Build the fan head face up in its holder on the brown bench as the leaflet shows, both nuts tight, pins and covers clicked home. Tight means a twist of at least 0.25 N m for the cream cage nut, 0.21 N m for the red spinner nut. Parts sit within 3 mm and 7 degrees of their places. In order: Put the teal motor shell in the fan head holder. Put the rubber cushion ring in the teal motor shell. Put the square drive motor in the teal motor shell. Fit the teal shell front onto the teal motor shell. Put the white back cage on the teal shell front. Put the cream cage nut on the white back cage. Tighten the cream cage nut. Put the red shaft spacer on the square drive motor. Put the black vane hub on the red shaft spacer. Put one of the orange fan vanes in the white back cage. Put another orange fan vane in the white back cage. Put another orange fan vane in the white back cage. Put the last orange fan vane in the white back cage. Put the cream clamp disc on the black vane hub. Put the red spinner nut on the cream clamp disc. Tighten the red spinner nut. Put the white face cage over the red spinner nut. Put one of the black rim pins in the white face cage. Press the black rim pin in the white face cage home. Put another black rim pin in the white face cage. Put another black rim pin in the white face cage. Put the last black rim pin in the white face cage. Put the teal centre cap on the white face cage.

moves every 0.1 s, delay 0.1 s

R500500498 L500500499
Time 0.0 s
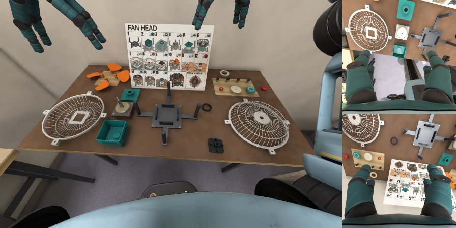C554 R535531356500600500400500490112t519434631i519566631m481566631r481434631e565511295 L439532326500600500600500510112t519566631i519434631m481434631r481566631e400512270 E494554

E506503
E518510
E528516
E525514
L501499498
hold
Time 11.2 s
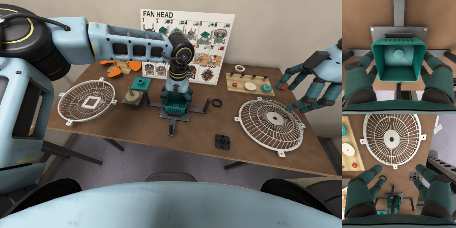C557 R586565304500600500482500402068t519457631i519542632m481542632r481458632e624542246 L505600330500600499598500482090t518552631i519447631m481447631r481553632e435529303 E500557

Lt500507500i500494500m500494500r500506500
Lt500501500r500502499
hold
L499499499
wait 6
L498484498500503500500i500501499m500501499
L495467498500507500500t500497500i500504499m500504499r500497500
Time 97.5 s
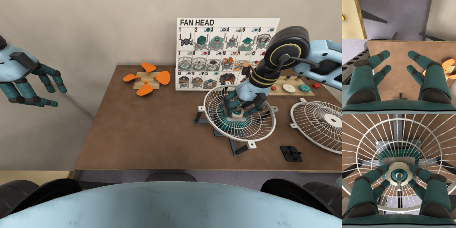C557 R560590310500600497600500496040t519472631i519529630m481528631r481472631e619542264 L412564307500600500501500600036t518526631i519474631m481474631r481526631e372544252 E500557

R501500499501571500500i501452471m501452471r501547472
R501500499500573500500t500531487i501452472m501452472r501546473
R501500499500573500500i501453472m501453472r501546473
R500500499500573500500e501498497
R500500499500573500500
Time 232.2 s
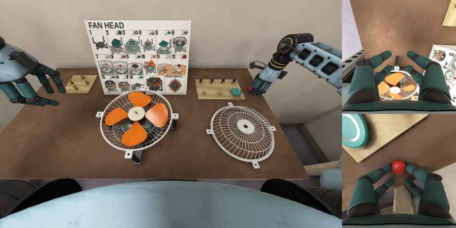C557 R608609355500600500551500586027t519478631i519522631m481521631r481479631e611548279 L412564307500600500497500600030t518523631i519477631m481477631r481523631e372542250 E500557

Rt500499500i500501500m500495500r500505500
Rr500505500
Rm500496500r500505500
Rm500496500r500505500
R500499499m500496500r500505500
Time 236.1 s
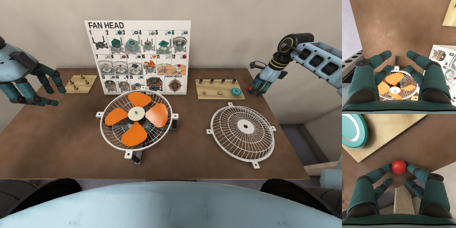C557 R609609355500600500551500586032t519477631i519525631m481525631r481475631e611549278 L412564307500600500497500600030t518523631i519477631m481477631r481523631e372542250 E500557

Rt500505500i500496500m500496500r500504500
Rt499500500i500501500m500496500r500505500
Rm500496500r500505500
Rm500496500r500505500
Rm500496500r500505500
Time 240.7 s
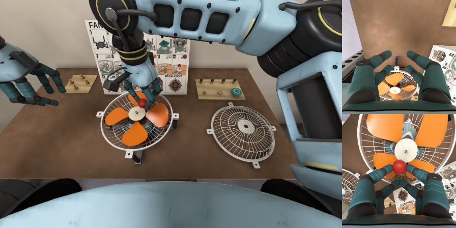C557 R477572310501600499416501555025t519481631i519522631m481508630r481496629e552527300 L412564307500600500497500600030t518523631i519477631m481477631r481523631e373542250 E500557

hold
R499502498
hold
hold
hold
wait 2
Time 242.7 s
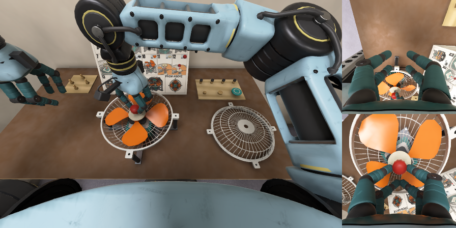C557 R472576308500600499414500551025t519481631i519522631m481508630r481496629e548529300 L412564307500600500497500600030t518523631i519477631m481477631r481523631e373542250 E500557

R501504499
R501506499
R501507499
R501507499
hold
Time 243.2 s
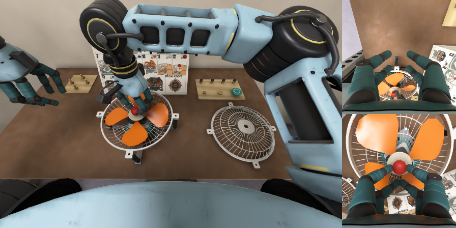C557 R472579308499600499414500551025t519481631i519522631m481508630r481496629e549530301 L412564307500600500497500600030t518523631i519477631m481477631r481523631e373542250 E500557

hold
R501500498
R501500498
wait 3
R504500496500523500500t500514495i500477492m500483491r500517491
R506500493500547500500t500525488i500462480m500468478r500531477e506489497
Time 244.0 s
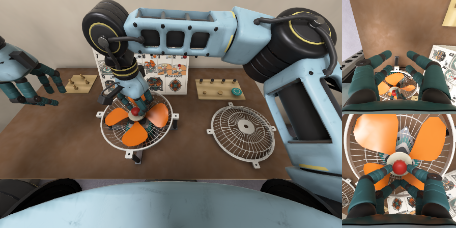C557 R472579307499600499414500552024t519481631i519522631m481508630r481496629e549530301 L412564307500600500497500600030t518523631i519477631m481477631r481523631e373542250 E500557

R508500490500565500500t500532481i500453467m500460465r500538464e507484495
R507499489500571500500r500538464
R504499488500571500500i500453466
R502499488500572500500
R499499488500571500500
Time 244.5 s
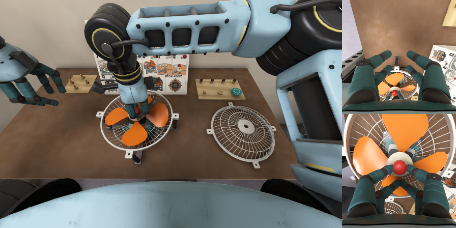C557 R474580304499600500491500600022t519483630i519521631m481507629r481497629e551524299 L412564307500600500497500600030t518523631i519477631m481477631r481523631e372542250 E500557

R497499488500572500500e494481490
R495499490499572500500e491480488
R494499491500572500500
R492499493500572500500
R491499495500572500500
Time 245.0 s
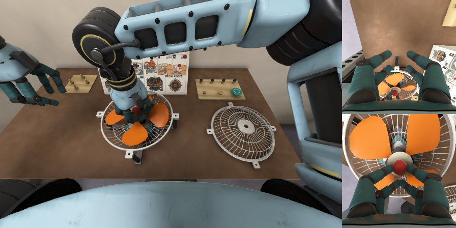C557 R472580300500600501582499557022t519483630i519521631m481507629r481497629e549517295 L412564307500600500497500600030t518523631i519477631m481477631r481523631e373542250 E500557

R490500497500572501500
R490500500500571501500
R491500502501571500500e483484483
R492499504500571500500
R493499506500572500500
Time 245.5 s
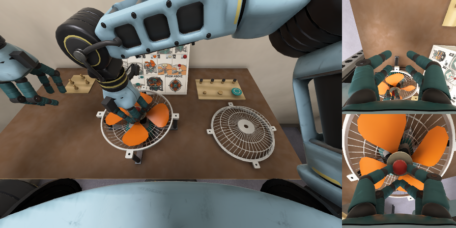C557 R468580299501600500590499457022t519483630i519521631m481507629r481497629e543510289 L412564307500600500497500600030t518523631i519477631m481477631r481523631e373542250 E500557

R494499508500572500500
R497500509501572500500
R499500510501572500500
R501499510501572500500
R503499510500571500500e493495491
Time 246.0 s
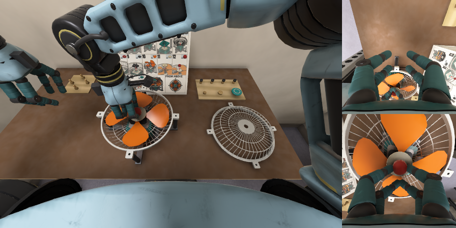C557 R465580303501600500507499400022t519483630i519521631m481507629r481497629e537505283 L412564307500600500497500600030t518523631i519477631m481477631r481523631e373542250 E500557

R505499509500571500500e497497496
R508500508500571500500e500497496
R510500506501572500500e502496497
R510499504501568500500t500524488i500461477m500468476r500531475e502495495
R508499502501549500500t500508497i500485495m500488494r500512493
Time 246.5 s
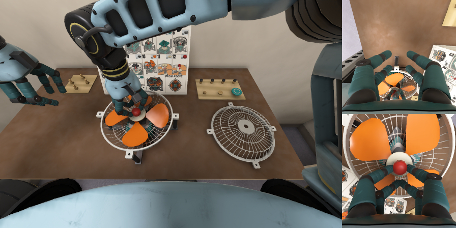C557 R468580307500600499417499445022t518483630i519521631m481507629r481497629e536503280 L412564307500600500497500600030t518523631i519477631m481477631r481523631e373542250 E500557

R504498500500522500500t500499500i500501500m500501500r500499500
R499498498500485500500t500497500i500503500m500503500r500497500
R495498496500456500500t500496500i500505500m500505500r500495500
R493499493500438500500t500489501i500511500m500516501r500480501
R493499492500431500500t500488501i500509500m500516501r500480501
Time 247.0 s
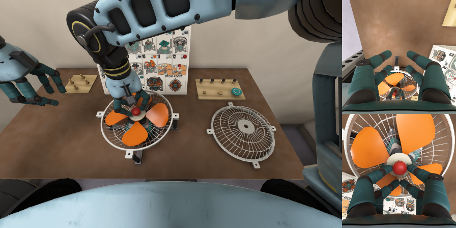C557 R468579308500600499411500454029t518479630i519524631m481510630r481494629e537503280 L412564307500600500497500600030t518523631i519477631m481477631r481523631e373542250 E500557

R495500490500430501500t500494501i500503500m500514501r500483501
R496499489500430501500t500501500i500497500
R499499488500430501500
R501499488500430501500r500498500
R504499488501430500500e507511511
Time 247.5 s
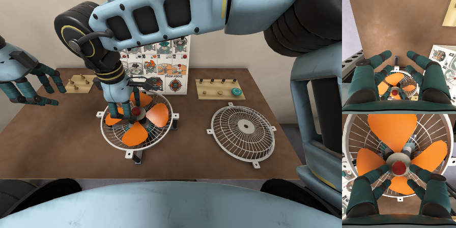C557 R465579304500600499503499400040t518472631i519529631m481527631r481474631e539509287 L412564307500600500497500600030t518523631i519477631m481477631r481523631e373542250 E500557

R505499489501430501500e508510511
R508499490500430500500e509511511
R509499491500430500500e511513512
R511499494500430500500e512514512
R512500496500429500500
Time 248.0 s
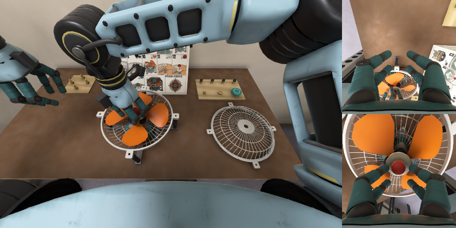C557 R467579300500600500582500443039t518472631i519528631m481527631r481473631e543514292 L412564307500600500497500600030t518523631i519477631m481477631r481523631e373542250 E500557

R512500498500429500500
R512500500500430500500
R511500502500430500500
R511500505500430500500
R509500507500430500500
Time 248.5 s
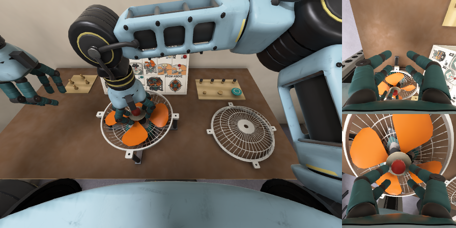C557 R472579300500600500591500542039t518472631i519528631m481527631r481473631e548521297 L412564307500600500497500600030t518523631i519477631m481477631r481523631e373542250 E500557

R508499508500430500500e505514507
R505499509500430500500
R503499510500429500500
R501500510500429500500
R499500510500430500500
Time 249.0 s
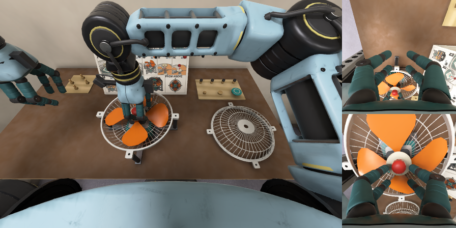C557 R474579304500600500499500600039t518472631i519528631m481527631r481473631e551528300 L412564307500600500497500600030t518523631i519477631m481477631r481523631e372542250 E500557

R496500509501430500500
R495500507501434500500t500506500i500494500m500495500r500505500
R496500505501452500500t500512500i500488500m500489500r500511500
R498501502i500488500m500489500r500511500
Rt500504499i500493499m500493499r500506499
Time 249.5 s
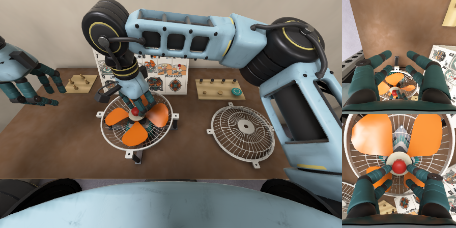C557 R473579307500600500423500564030t518478631i519523631m481523631r481477631e549533302 L412564307500600500497500600030t518523631i519477631m481477631r481523631e373542250 E500557

Rt500515493i500475489m500478490r500522490
R501501499500500500500t500527485i500459474m500464476r500536477
Rt500530483i500455469m500463473r500537473
Rt500532482i500454467m500471478r500529478
R502499498500504500500t500532482i500453466m500471478r500529478
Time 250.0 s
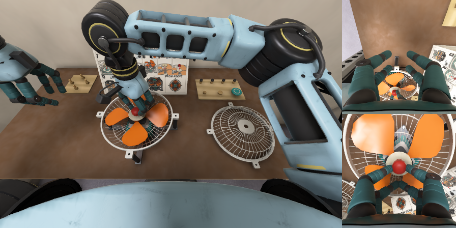C557 R473579308500600500419500558022t518482630i519520631m481505625r481495625e549534302 L412564307500600500497500600030t518523631i519477631m481477631r481523631e373542250 E500557

R504499496500523500500m500471477e502495499
R506499493500545500500e505490498
R507499490500562500500e506487497
R506499489500569500500e505486496
R504499488500571500500t500531483i500454467m500471478
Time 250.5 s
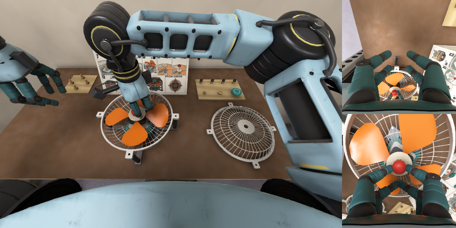C557 R474579306500600500449500586022t518482630i519520631m481505625r481495625e550531301 L412564307500600500497500600030t518523631i519477631m481477631r481523631e372542250 E500557

R501500488500571500500
R499500488500570500500
R497500489499570501500
R495499490500570501500
R493499492500571500500t501531484m500472479r500528479e491483491
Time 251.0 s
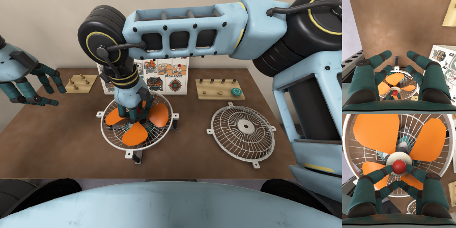C557 R474579301500600501548499588022t518482630i519520631m481504626r481495625e550525300 L412564307500600500497500600030t518523631i519477631m481477631r481523631e373542250 E500557

R492500493500571500500e489482490
R491500495500571500500e488483489
R490500498500571501500t500530484i500455468e488485489
R490499500500571501500
R491499503500570501500
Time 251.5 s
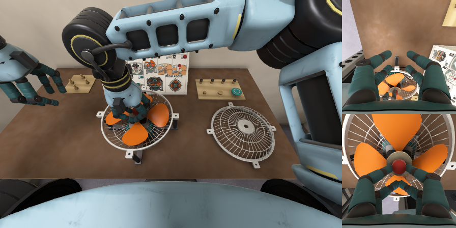C557 R469579299500600500600500493022t518482630i519520631m481504626r481495625e546518296 L412564307500600500497500600030t518523631i519477631m481477631r481523631e373542250 E500557

R492500504500570500500
R493500506500570500500
R494500508500571500500
R496500509501571500500
R499500510501571500500e490486486
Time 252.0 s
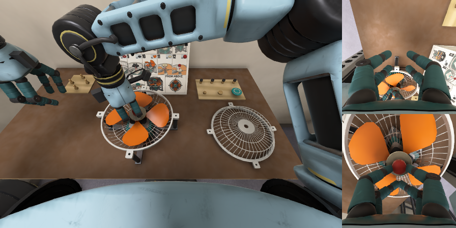C557 R466579302500600499544499410022t518482630i519520631m481504626r481495625e541513291 L412564307500600500497500600030t518523631i519477631m481477631r481523631e373542250 E500557

R501500510501570500500e491486486
R503499510500570501500e493486486
R505500509500570501500
R507500509500570500500
R510500507501570500500
